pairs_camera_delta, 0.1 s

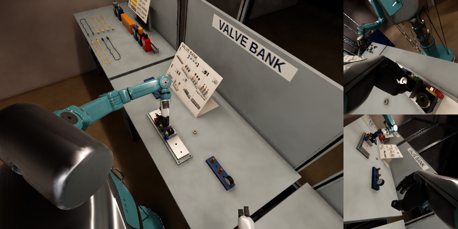R 273 396 711, 34 19 92, 1 -98 20, 30, tips 15 24 125, 24 69 125, 6 69 125. L -38 34 1070, 0 61 79, -18 -78 60, 20, tips 16 -29 125, 24 -64 126, 6 -65 125. Base. Camera 977, 0 -61 -79

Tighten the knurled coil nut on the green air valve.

R: position x=+0 y=+0 z=+0 grip=+1 thumb thumb_x=+0 thumb_y=+0 thumb_z=+0 index index_x=+0 index_y=+0 index_z=+0 | L: position x=+1 y=+0 z=-1 rotation rx=+0.1 ry=+0.2 rz=+0.2 grip=+2 thumb thumb_x=+0 thumb_y=+1 thumb_z=+0 index index_x=+0 index_y=-2 index_z=+0 middle middle_x=+0 middle_y=-2 middle_z=+0 | base forward=+0 left=+0 turn_left=+0.0
